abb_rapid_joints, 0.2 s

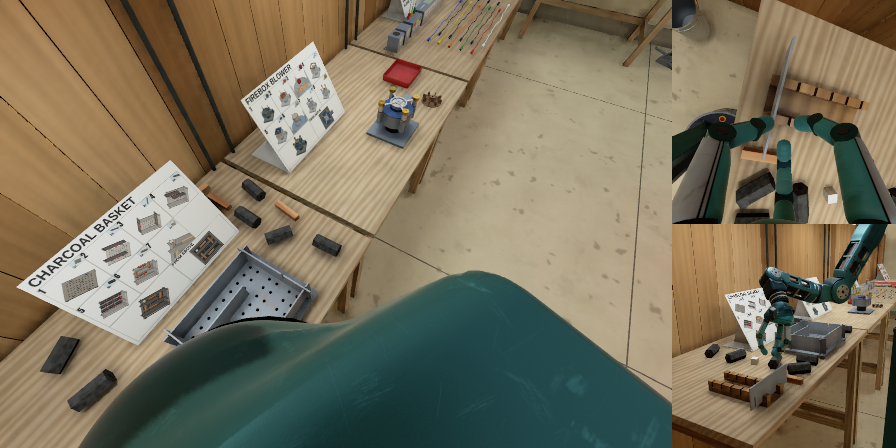R joints -70 26 83 46 -105 75, 155 483 149, -3 32 -95, 100 5 -1, 28, tips 0 -22 153, 19 11 152, -19 11 152. Torso joints 830. Base. Camera 80 -46 850, 38 -35 -86, -67 -74 0
MoveAbsJ [-69.7,25.9,83.5,46.3,-105.1,74.7], vmax, fine, tool0;
g_MoveTo 27.8;
Set_thumb [0.0,-22.3,153.0];
Set_index [19.5,11.2,152.4];
Set_middle [-18.9,10.9,152.1];
Set_torso [830.4];
Set_base [0.0,0.0,0.0];

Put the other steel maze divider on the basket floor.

MoveAbsJ [-71.4,30.2,74.6,45.9,-105.2,66.6], vmax, fine, tool0;
Set_index [19.1,11.7,152.4];
Set_middle [-19.0,10.8,152.2];
Set_base [0.1,0.0,0.0];
